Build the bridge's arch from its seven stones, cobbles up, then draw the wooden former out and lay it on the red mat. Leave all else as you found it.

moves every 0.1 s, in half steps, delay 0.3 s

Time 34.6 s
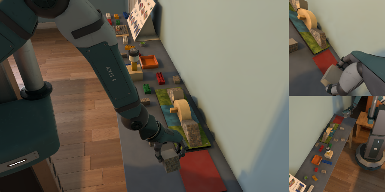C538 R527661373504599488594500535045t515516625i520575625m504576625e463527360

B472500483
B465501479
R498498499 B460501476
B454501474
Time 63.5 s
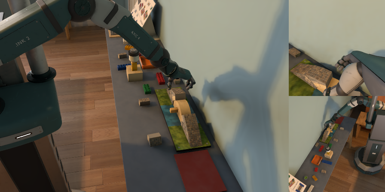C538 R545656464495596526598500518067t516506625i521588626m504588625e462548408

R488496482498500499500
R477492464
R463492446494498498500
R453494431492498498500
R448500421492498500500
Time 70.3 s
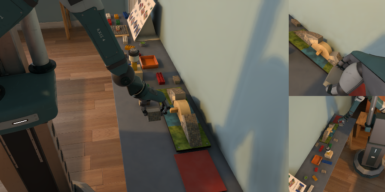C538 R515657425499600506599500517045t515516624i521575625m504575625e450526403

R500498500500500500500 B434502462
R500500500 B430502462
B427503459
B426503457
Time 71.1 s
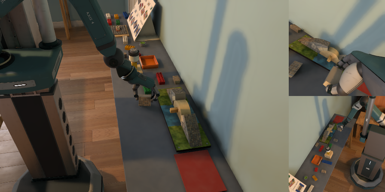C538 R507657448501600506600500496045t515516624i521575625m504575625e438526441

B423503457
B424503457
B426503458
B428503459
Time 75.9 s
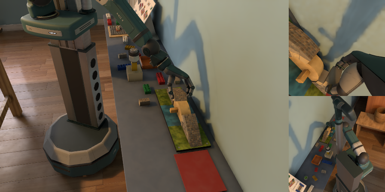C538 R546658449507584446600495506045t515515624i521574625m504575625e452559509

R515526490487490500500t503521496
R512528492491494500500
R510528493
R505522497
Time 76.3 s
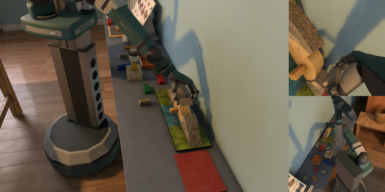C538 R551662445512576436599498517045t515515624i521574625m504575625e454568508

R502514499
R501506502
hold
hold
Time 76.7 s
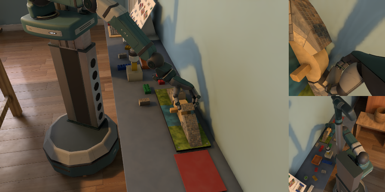C538 R552667444513574434598499518045t517515624i521574625m504575625e455576508

hold
R499500498
R499502498t500521496
R500506500501500502500
R502508499
R502508499
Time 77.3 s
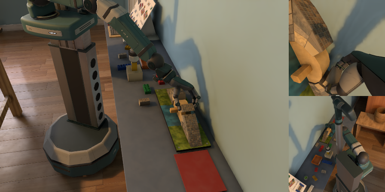C538 R553668444513574434598498518045t517515624i521574625m504575625e455577508

R500508500499498503500
R500506500
R500506500
R500506500
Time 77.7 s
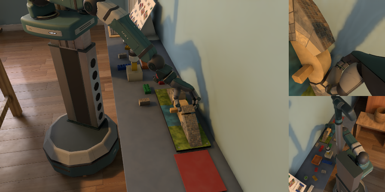C538 R553670444513574434598499518045t516515624i521574625m504575625e455580508

R500504500
R500502500
R500500500501500502500
hold
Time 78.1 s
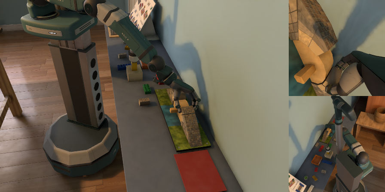C538 R553671444512574434598501519045t516515624i521574625m504575625e455581508

hold
R500500500t501516498i499490498m500495499
Rt500505500i500497500m500498500
Rt500499500i500501500m500501500
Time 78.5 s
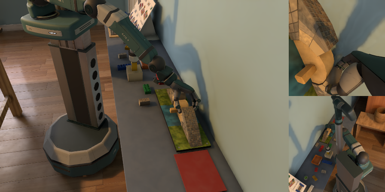C538 R553672444512575435598501519045t516515624i521574625m504575625e455582508

Rt500497500i500503500m500503500
Rt500496500i500505500m500505500
Rt500490500i500514500m500512500
Rt500493500i500511500m500510501
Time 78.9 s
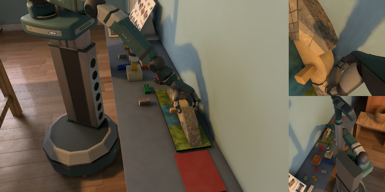C538 R553672444512575435598501519048t516513624i521576626m504576625e455582508

Rt500496500i500506500
R498498501m500502500
R498490501t500501500
R499478503
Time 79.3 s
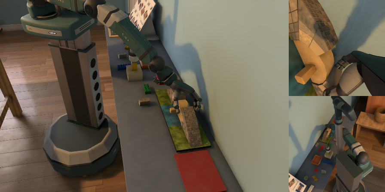C538 R553672444512575435598501519067t516505624i521588626m504587625e455582508

R498462505
R493450508
R490438512500500500500
R487436513
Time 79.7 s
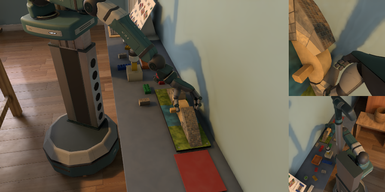C538 R553669444512575435598501519067t516506624i521587626m504588625e455580508

R481436516
R478442518499498503500
R476450519496492509500
R475458517493488517500
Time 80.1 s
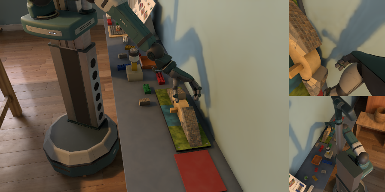C538 R551657446513574434598501520067t516506624i521587626m504588625e454566509

R472462516492484520500
R469464518492484520500
R465468520492484520500
R462468521492484520500
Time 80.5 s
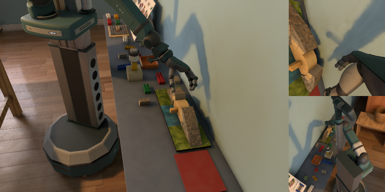C538 R546647450511573432596509526067t516506624i521587626m504588625e451553511

R458470523492484520500
R456470524492484520500
R451474527494484519500
R447474529494484519500
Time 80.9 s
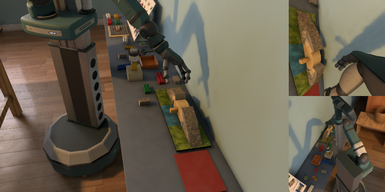C538 R539640454510570429590523536067t516506624i521587626m504588625e448542514

R443476529494482519500
R442478527493484517500
R440482528495484516500
R440484528495486516500
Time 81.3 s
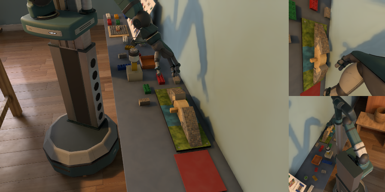C538 R529634460510567426582537545067t516506624i521587626m504588625e443532517

R441484530496486515500
R443486529496486513500
R447488524496488511500
R455492518498492510500
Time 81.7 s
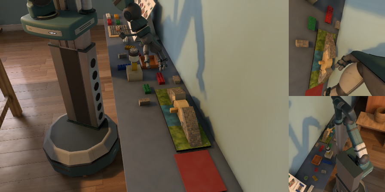C538 R517630466512565425571547552067t516506624i521587626m504588625e436522521

R470496511499494507500
R481498507500496504500
hold
R496498500
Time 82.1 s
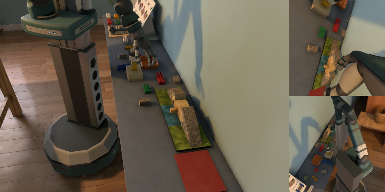C538 R507628471513564424563554556067t516506624i521587626m504588625e430516524

hold
hold
R500500500 B500500501
B500500507
B500500518
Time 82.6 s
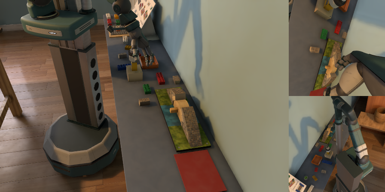C538 R505628472513564424562555556067t516506624i521587626m504588625e428514525

B500500531
R501500502 B500500544
R501500502 B500500555
R501500502 B500500565
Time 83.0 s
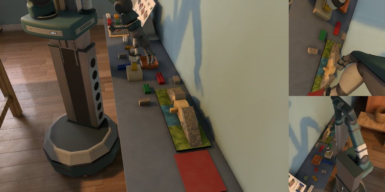C538 R508628476515564425560555558067t516506624i521587626m504588625e429515526

R501500502 B500500572
B500500577
B500500580
B500500581
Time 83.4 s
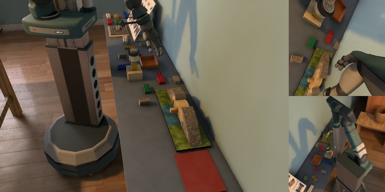C538 R521628497527564428550554567067t516506624i521587626m504588625e435515533

B500500580
B500500575
B500500569
B500500560
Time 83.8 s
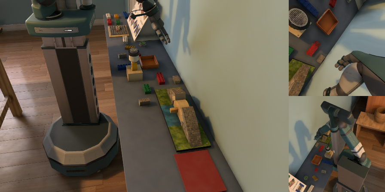C538 R533628529543564436533554577067t516506624i521587626m504588625e441515544

B500500550
B500500538
B500500526
R498498498 B500500513
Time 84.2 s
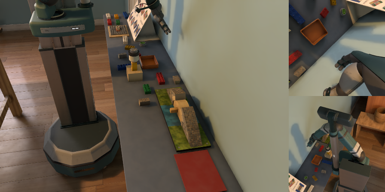C538 R537628557554564445518555582067t516506624i521587626m504588625e444515555

hold
R498500498
hold
R500500500
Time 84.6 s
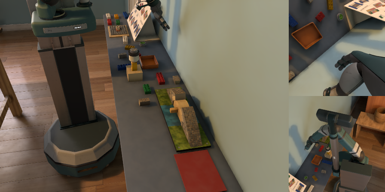C538 R537628567557564449513555583067t516506624i521587626m504588625e445515560

hold
hold
R495504503497496503500
R488508508495492505500
R481514514492486510500
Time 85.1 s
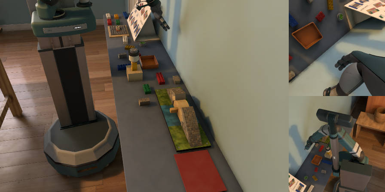C538 R537628567557564449513555583067t516506624i521587626m504588625e445515560

R473518521489480514500
R468522524488476518500
R466524525488474520500
R464522523488474520500
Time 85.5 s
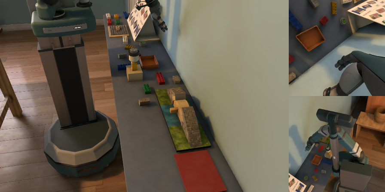C538 R535630569558565450504559581067t516506624i521587626m504588625e445515561

R464520523488474520500
R462520523488472520500
R462518523488472520500
R462518523489472520500
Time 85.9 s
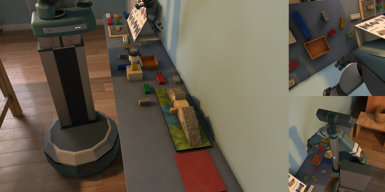C538 R527635574558568455481565574067t516506624i521587626m504588625e445516563

R460516522489474520500
R461516520489472520500
R461514520491472521500
R461512520491472521500
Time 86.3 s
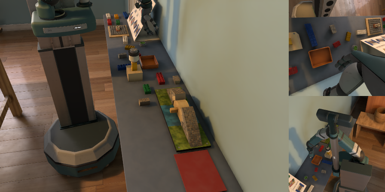C538 R520639578557572460458566562067t516506624i521587626m504588625e446517566

R459512520491472521500
R460512516491472521500
R460512516493472521500
R460510516493472521500
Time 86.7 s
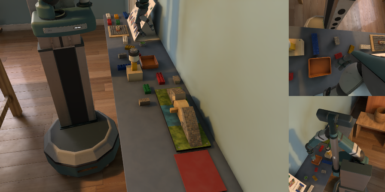C538 R511642583553578467438563547067t516506624i521587626m504588625e446518569

R460510514493472521500
R460508514493472523500
R461506512495472523500
R461506512495472522500
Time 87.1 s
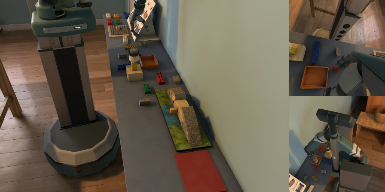C538 R503644586548584473421554530067t516506624i521587626m504588625e447519573

R459506512495472522500
R459506510497472524500
R461506510497474524500
R461508508497474524500
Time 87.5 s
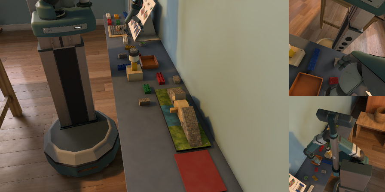C538 R494646589539590479410542511067t516506624i521587626m504588625e447521576

R459508508499474524500
R459510508499474524500
R461514508499474524500
R461524508499474524500
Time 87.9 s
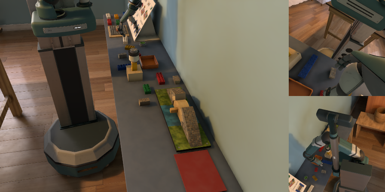C538 R485648591527595483404526491067t516506624i521587626m504588625e448523580

R463536508499476524500
R470560506500480520500
R477578503501486515500
R486584499500492508500
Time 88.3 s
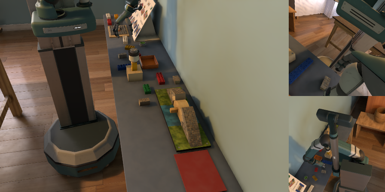C538 R478651593515598486404511475067t516506624i521587626m504588625e449527584

R492576498
R497562497
R497548497
R498532498
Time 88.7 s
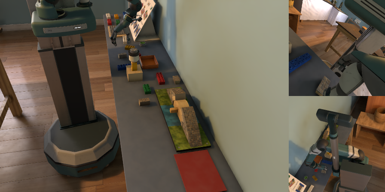C538 R472667594505599486407500464067t516506624i521587626m504588625e455539590

R498520500
R500510500
hold
hold
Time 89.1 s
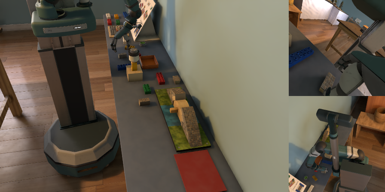C538 R472676594505599486406500465067t516506624i521587626m504588625e458547592

hold
R500502500
R500508500
R500516500
R502520500
R500524500502498500500
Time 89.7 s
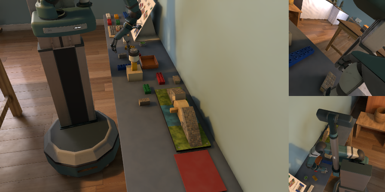C538 R472677594505599486406500465067t516506624i521587626m504588625e458548592

R500526498
R500522498
R500518500
R500512500
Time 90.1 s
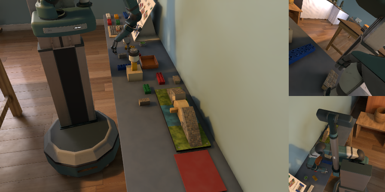C538 R472681594505599487407500464067t516506624i521587626m504588625e460551593

R498508500
R500504500
hold
hold
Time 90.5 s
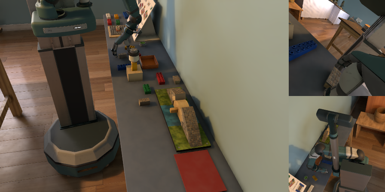C538 R472685594505599487407500464067t516506624i521587626m504588625e461555593

hold
Rt500505500i500497500m500495500
hold
Ri500497500m500495500
Rt499504500i500496500m500495500
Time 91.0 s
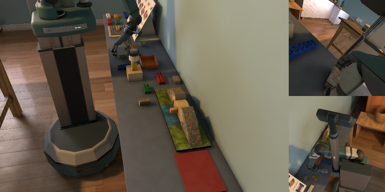C538 R472686594505599487407500464067t516506624i521587626m504588625e461555593

Rt499504500i500496500m500495500
Rt500504500i500496500m500495500
Rt500504500i500496500m500495500
Rt500504500i500495500m500495500
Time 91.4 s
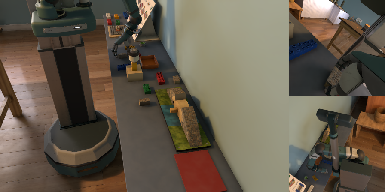C538 R472686594505599487407500464055t515512624i521583626m504581625e461555593

Rt500499500i500495500m499500500
Ri500494500
Rt500503500i500498500m500498500
Rt501513499i500494499m500495499
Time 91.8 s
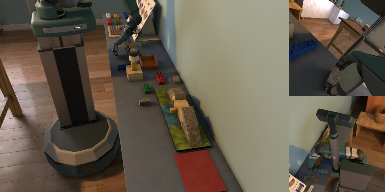C538 R472686594505599487407500464048t515514625i521578626m504577626e461555593

Rt501521497i499490498m501493499
Rt502522496i499488497m500493498
Rt501522496i499486497m500492498
R500492500m500491498
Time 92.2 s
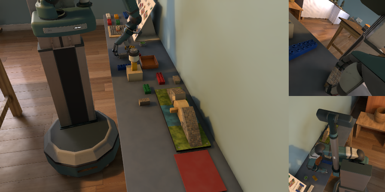C538 R472686594505599487407500464046t515515625i521575626m504576625e461555593

R500480500
R502460498500502500500
R508438493498504498500
R517422489499510496500
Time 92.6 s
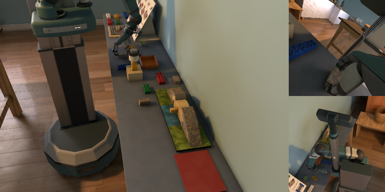C538 R472685594505599487407500464045t515516625i521575625m504575625e461555593

R524414485498514491500
R530418482497520487500
R534424483496524483500
R534436483496528481500
